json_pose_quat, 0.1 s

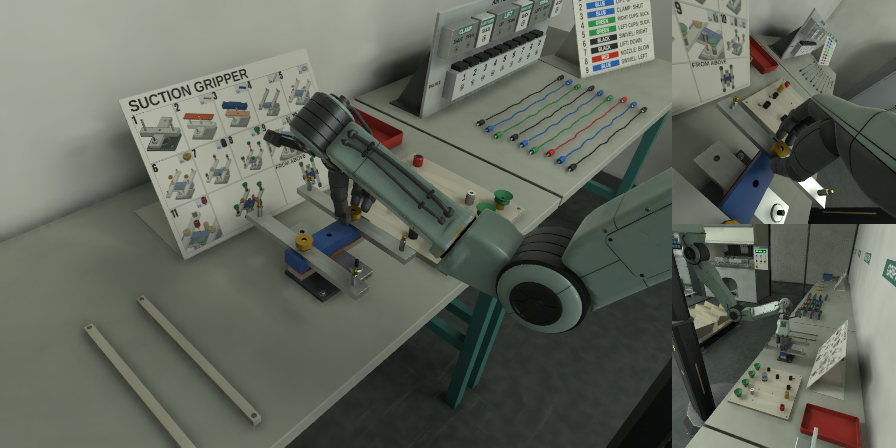R 279 -535 106, -6 0 -100, -81 -58 5, 32, tips 19 30 149, 31 82 150, 8 81 150, -13 51 69. Base. Camera 611 143 669, -32 -71 -62, -93 36 6
{"arm": {"position": [0.279, -0.535, 0.106], "rotation": [0.014, 0.889, -0.457, -0.024], "gripper": 0.032, "thumb": [0.019, 0.030, 0.149], "index": [0.031, 0.082, 0.150], "middle": [0.008, 0.081, 0.150], "ring": [-0.013, 0.051, 0.069]}, "base": [0.000, 0.000, 0.000]}

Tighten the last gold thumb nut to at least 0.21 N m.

{"arm": {"position": [0.278, -0.534, 0.106], "rotation": [0.017, 0.944, -0.328, -0.022], "thumb": [0.020, 0.030, 0.149], "index": [0.030, 0.082, 0.150], "ring": [-0.013, 0.048, 0.077]}}
